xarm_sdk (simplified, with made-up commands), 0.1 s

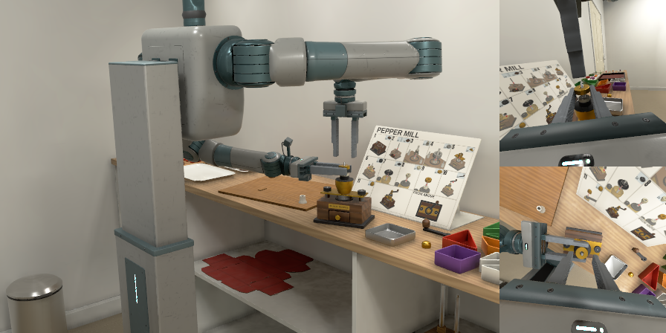R 515 -125 226, 0 0 -100, 41 -91 0, 48. L 516 -126 171, 41 -91 0, -91 -41 0, 35. Base. Camera -841 -1400 607, 59 78 -22, 79 -61 -3
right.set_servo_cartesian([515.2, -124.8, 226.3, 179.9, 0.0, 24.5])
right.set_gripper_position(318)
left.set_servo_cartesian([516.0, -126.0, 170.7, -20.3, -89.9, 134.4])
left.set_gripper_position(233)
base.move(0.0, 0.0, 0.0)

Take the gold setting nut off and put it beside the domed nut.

right.set_servo_cartesian([515.9, -124.3, 218.5, 180.2, 0.0, 24.4])
left.set_servo_cartesian([515.9, -126.4, 170.8, -53.6, -89.9, 167.7])
left.set_gripper_position(132)
base.move(-0.1, 0.0, 0.0)
